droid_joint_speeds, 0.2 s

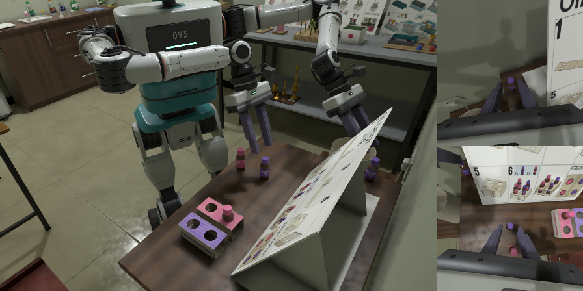R joints 92 1 -91 90 -109 83 -104, 478 100 112, 37 10 -92, 26 -97 0, 43. L joints 110 58 -124 105 -128 55 -101, 612 361 106, 65 17 -74, 26 -96 0, 42. Torso joints 280. Camera 1035 -267 582, -75 32 -58, 42 91 -5

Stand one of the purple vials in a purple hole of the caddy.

[-0.16, -0.06, -0.15, -0.19, -0.15, -0.19, -0.07, 0.67, 0.00, 0.00, 0.00, 0.00, 0.00, 0.00, 0.00, 0.67, 0.000]
